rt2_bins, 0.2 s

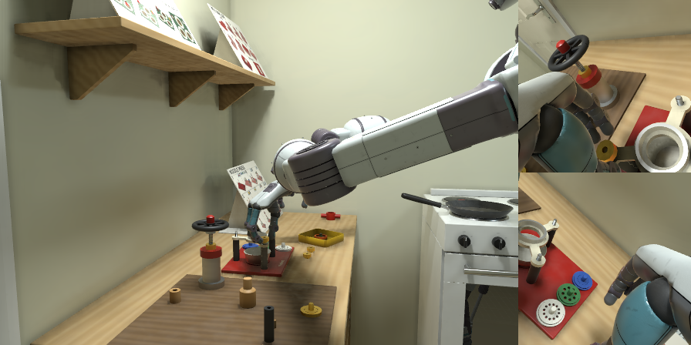R 728 -358 165, 0 0 -100, 93 38 0, 38, tips 22 18 153, 21 98 155, 8 54 93. L 732 -77 117, 0 1 -100, -46 -89 -1, 36, tips 21 -29 153, 34 -85 154, 9 -85 154. Base. Camera 282 1089 457, 37 -92 -12, -93 -37 -1

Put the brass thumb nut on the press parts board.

0 128 128 128 128 128 128 174 128 128 128 128 128 128 128 128 128 129 128 128 128 128 97 179 128 128 128 128 128 128 128 128 128 128 128 128
